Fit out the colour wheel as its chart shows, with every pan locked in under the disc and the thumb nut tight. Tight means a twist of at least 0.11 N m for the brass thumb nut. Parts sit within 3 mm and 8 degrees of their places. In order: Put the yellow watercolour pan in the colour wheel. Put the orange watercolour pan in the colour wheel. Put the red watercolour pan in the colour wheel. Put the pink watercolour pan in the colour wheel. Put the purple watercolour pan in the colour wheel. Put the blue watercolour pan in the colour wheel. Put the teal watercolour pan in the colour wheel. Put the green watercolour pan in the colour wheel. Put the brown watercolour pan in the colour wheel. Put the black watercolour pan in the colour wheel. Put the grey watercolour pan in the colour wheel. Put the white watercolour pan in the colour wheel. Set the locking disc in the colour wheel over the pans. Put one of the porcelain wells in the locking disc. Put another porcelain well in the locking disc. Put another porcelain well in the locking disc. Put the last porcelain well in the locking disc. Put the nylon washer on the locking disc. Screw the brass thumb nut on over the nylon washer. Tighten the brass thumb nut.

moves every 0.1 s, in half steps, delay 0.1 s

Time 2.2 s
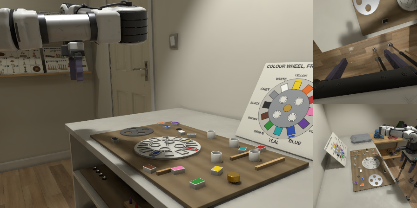C509 R428513488500600500545500411110e483476421

hold
B505500500
B518500500
B533500500
B540500500
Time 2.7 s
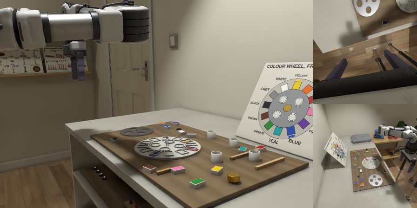C509 R431513490500600500545500411110e485476422

B535500500
B519500500
hold
hold
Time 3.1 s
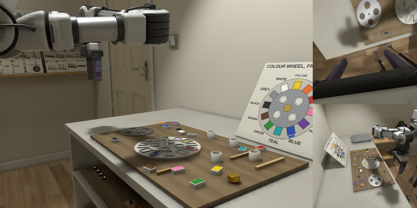C509 R442514496500600500545500411110e497476428

hold
hold
hold
hold
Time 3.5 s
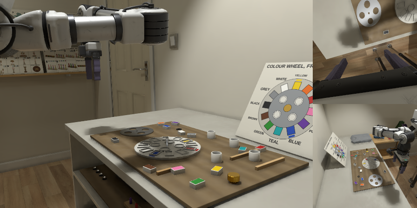C509 R441513495500600500545500411110e497476428

R514504484500498500460e507484475
R534510465500496500460e516466441
R562518438500492500460e525456399
R577522419500488500500e527480376
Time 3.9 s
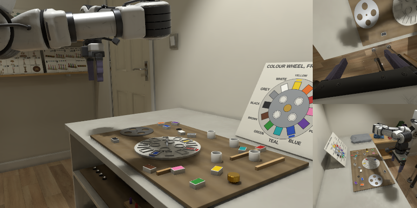C509 R445515491500600500547500412110e498473423

R589526407500486500500e523510361
R591528403500486500460
R593528404498488499460
R591528403498488499463
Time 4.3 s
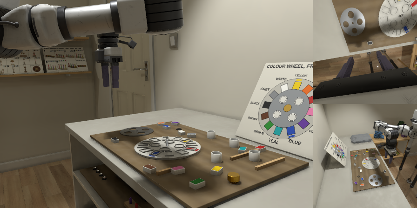C509 R463520473500600501555501417060e503473396

R593528404498488499500e480532367
R593528404500486500500e471530368
R593528404500486500500
R591528403498486499500
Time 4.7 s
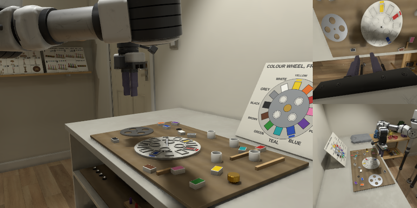C509 R481525453500600501563501422030e499481369

R593528404498488499500e451522400
R593526404498488499500e449516410
R593528404500486500500e446516416
R593528404498486499500e450518428
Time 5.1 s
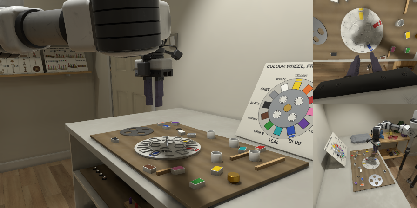C509 R500531434499600500569500428030e490486348

R593528404499486497500e452514438
R593528404499486497500e458510452
R593532404498486499500e465510462
R589540409500488500500e470516470
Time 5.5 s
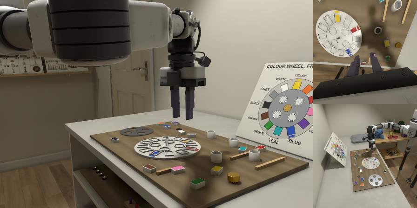C509 R518537415500600500576500435030e480489335

R576562421500490500500e476526480
R560580437499492497500e482530487
R537580464499494497500
R518564484
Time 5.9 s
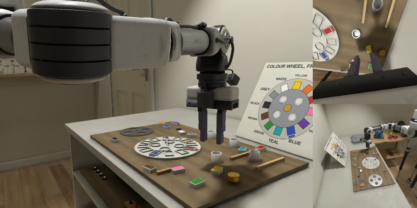C509 R532550399500600500580500440030e475494331

R505536498
hold
R499500502
hold
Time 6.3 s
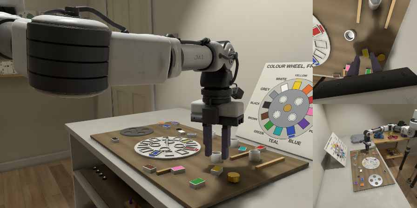C509 R534556398500600500581500441030e474498331

hold
R499506497500498500500
R500514496500496500500
R501526494
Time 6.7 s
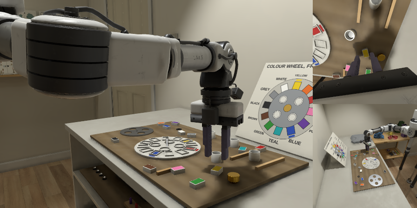C509 R533557398500600500581500441030e474498331

R502532496499498502500
R501532498
R500526500
R498516499
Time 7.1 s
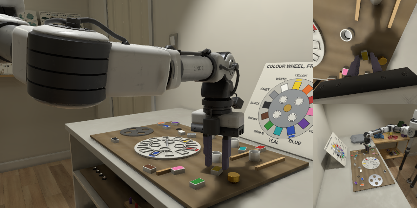C509 R534563398500600500582500443030e474501331

hold
hold
R500500500500500500470
hold
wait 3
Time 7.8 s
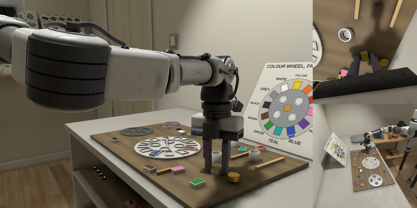C509 R533564397500600500582500443030e473502331

hold
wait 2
R500478504
R498458514500502500500e510476502
R492450551500510500500e527476519
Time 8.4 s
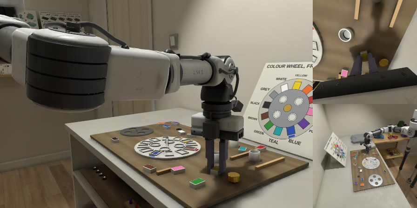C509 R533563398499600500582500443018e473501331

R482462591500520500500e544488543
R476480623500526500500e556502564
R473494635500528500500e560508576
R473500640502528501500e562510590
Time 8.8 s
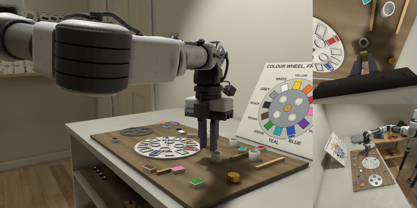C509 R531555413500600499575500434018e481498338

R473500640502528501500
R474502638501528498500
R474506631501528498500e544512604
R481518599501520498500e529512580
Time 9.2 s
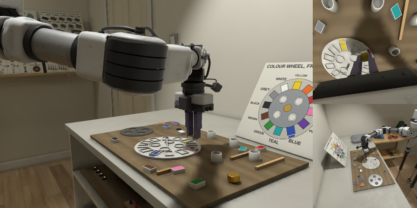C509 R525555441499600500560500420018e493501357

R488526563502512501500e514514551
R496522527502506501500
hold
R500502500
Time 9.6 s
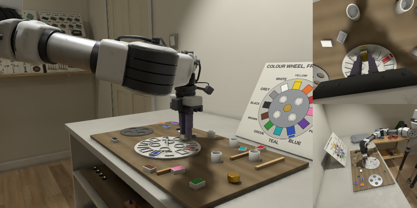C509 R522559456499600500552500414018e497503370

hold
hold
R501504498
R501508498
R501516498
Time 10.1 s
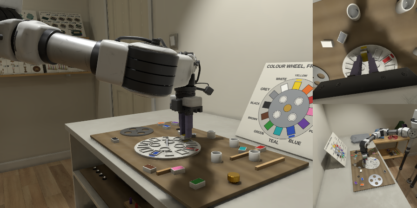C509 R522560456500600500551500414018e497503370

R500518500
R500512500
R500504500
hold
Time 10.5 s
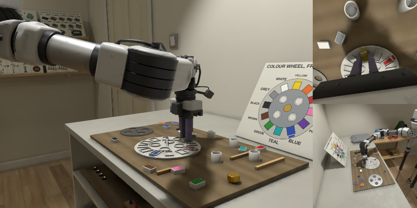C509 R522562456499600500551500414018e496505370

hold
R500500500
hold
hold
hold
R500500500500500500514
R500500500500500500506
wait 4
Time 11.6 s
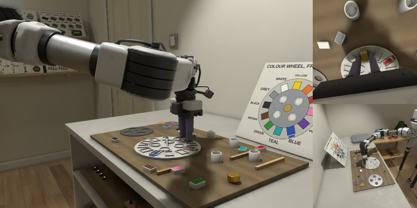C509 R522562456500600500551500414024e496505370

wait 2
R500480500
R497462505
R491462533500504500500
R480478566500508500506
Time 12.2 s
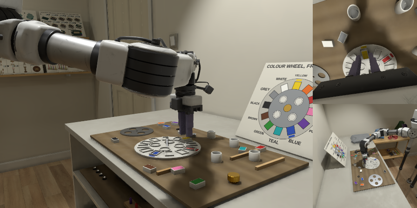C509 R522558456500600500551500414024e497503370

R472492604500510500500e522492592
R464498626500512500500e520492615
R460498638500514500500e513492629
R459500640501516498500e503496631
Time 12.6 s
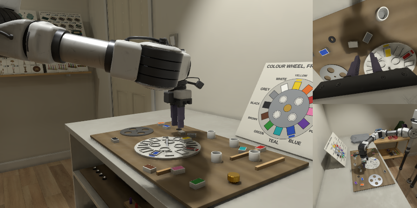C509 R516556478499600500545500410030e500502386

R462500639501516498500e493494634
R462500639501514498500e483492636
R463502637500514500500e472490632
R463508628501514498500e464492626
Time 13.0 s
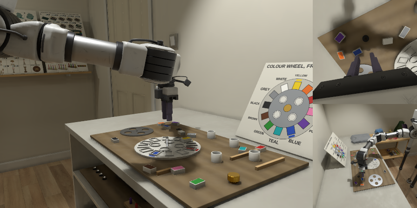C509 R509556505500600499535499406030e499500413

R473520596503510499500e467500595
R484530559503506499500
R496524522
R499510506
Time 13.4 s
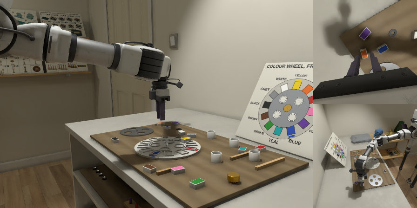C509 R503560522500600500529500404030e493500433

hold
R500500500
hold
R500506500
R501514498500498500500
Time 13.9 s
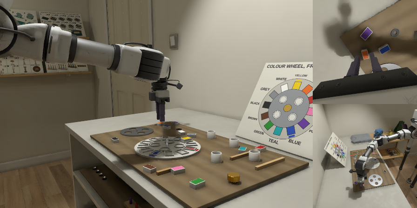C509 R504560523500600500529500404030e492501433

R502520496
R501520498
R500514500
R500508500
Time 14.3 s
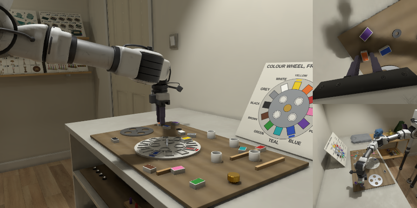C509 R504564522500600500530500404030e492502433

hold
hold
R500500500500500500470
hold
hold
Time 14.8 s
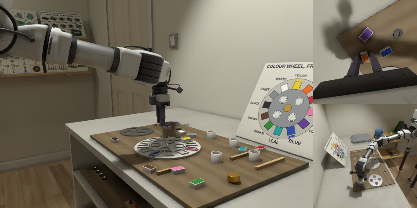C509 R504565522500600500530500404030e492503433

hold
hold
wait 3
R499478497
R502456492
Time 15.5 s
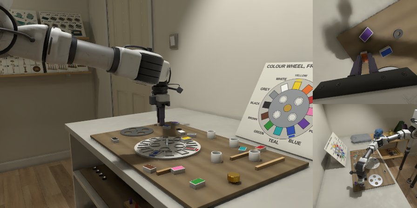C509 R504565522500600500530500404018e492503433

R511444463500504500500e522478462
R521452430500508500500e532482431
R533470396500512500500e536494398
R535488377499514502500e530508382
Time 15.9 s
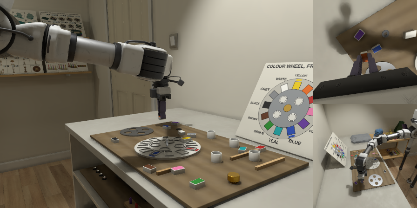C509 R506555516500600500527500404018e496499426

R536498369499514502500e522514376
R536502369499514502500e512514373
R537502367497514501500e504512378
R538502366497516501500e495512378
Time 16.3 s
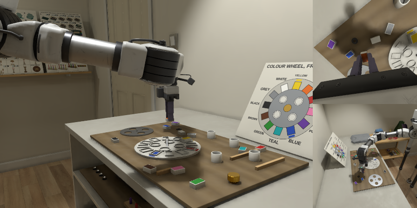C509 R513554491500600501518501402018e501501401

R537500367497514501500e487512381
R538502370500514500500e480508385
R536506374500514500500e474504389
R535514382499514502500
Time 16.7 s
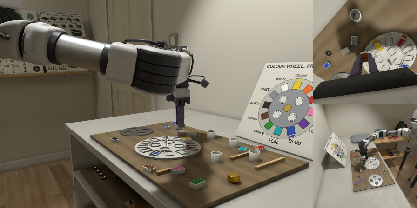C509 R520554465500600500509500400018e498504377

R523526416499510502500
R512536455
R505528485
hold
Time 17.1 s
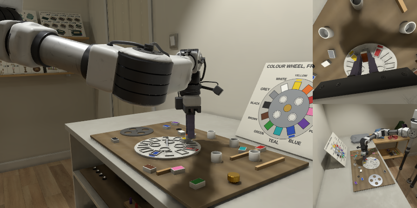C509 R525558447500600500501501400018e493506363

hold
hold
R500504500
R500508500
R500512500
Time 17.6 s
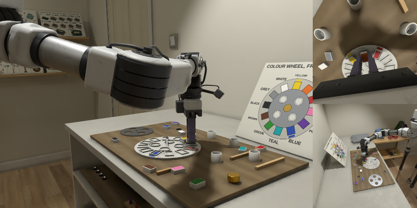C509 R525560446500600500502500400018e493507362

R500514500
R500512500
hold
hold
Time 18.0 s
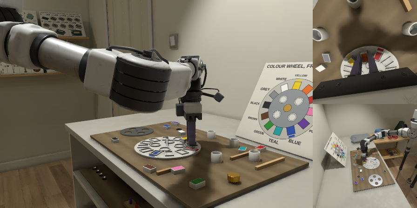C509 R525563446500600500502500400018e493508363

R500500500500500500515
R500500500500500500506
hold
hold
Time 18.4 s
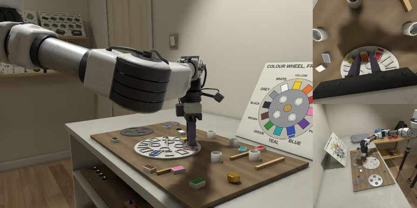C509 R525563446500600500502500400032e493508362

hold
hold
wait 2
R503484499
R510470498500496500500
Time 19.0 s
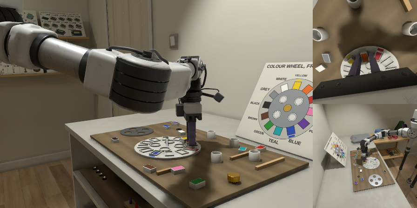C509 R525563446500600500502500400024e493509362

R540466490500486500500e512468503
R573476481500474500506
R603488473500464500500
R614496469500456500500
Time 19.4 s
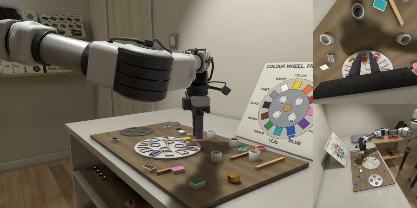C509 R533557444500600500510500401024e494504363

R621500468498454499500
R622500466499454497500e522468543
R618500469501456498500
R611502470501460498500
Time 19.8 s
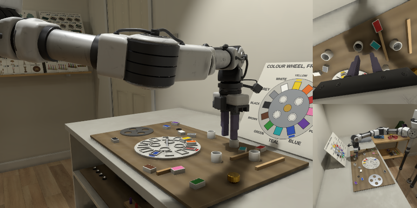C509 R556557438499600500540500408030e498499370

R583510479501470498500
R553516485499480497500
R526512492
hold
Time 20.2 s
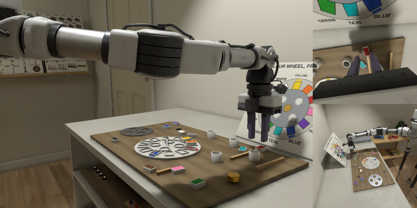C509 R573558433499600500559501419030e501496380

hold
hold
R499512502500498500500
R499524502
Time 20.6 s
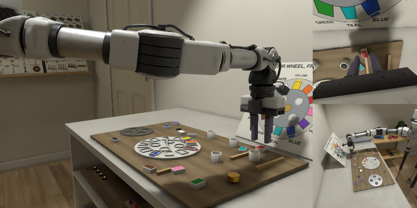C509 R574559433500600500560500420030e501496381

R499532502
R500528500
R500516500
hold
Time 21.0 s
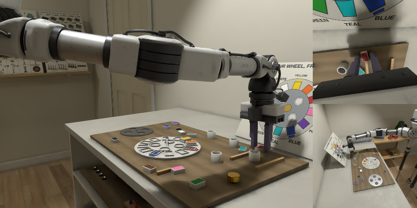C509 R574564433500600500561500420030e500499382

hold
R500500500500500500470
hold
hold
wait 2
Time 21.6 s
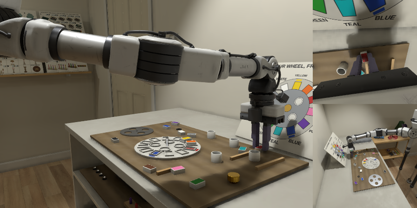C509 R574565433500600500561500420018e500499382

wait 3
R500478500
R495456502500504500500e501476487
R468446503500520500500e496476461
R437456504500540500500e490490440
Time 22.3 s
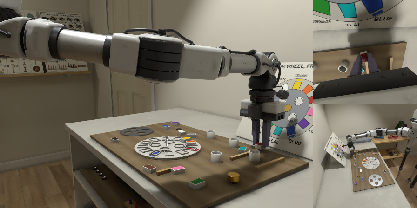C509 R574561433500600500560500420018e501497381

R401474505500564500500e479512422
R377488509501580503500e471524420
R362500509501588503500e469532428
R361502510501590503500e467538438
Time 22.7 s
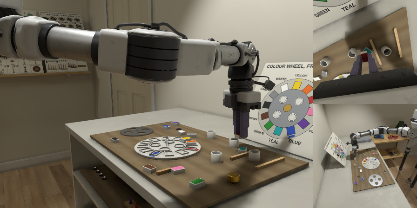C509 R557554434501600500525500403018e497498367

R363506509501590503500e468540450
R372510509501584503500
R406524507501560503500
R446534503499534502500
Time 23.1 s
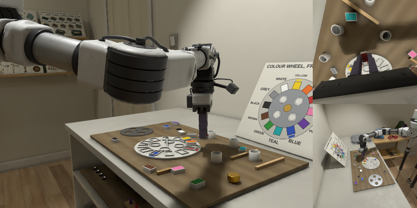C509 R530555436501600500466500406018e491505356

R479528503499516502500
R493512501
hold
hold
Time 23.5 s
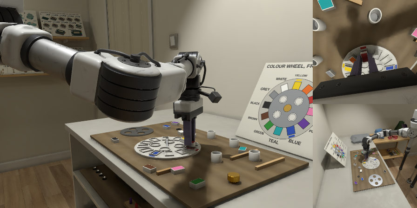C509 R523560437500600500451500413018e488510355

R499504502
R499508502
R500514500
R500516500
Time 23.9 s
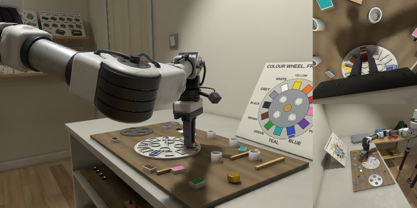C509 R523560437500600500451500413018e488511355

R500512500
hold
hold
R500502500500500500515
R500502500500500500506
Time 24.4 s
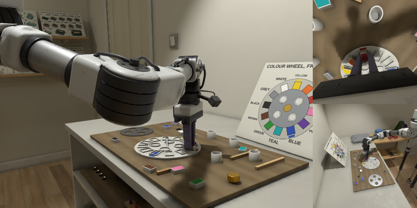C509 R523563437500600500451500413018e488512355

hold
hold
hold
hold
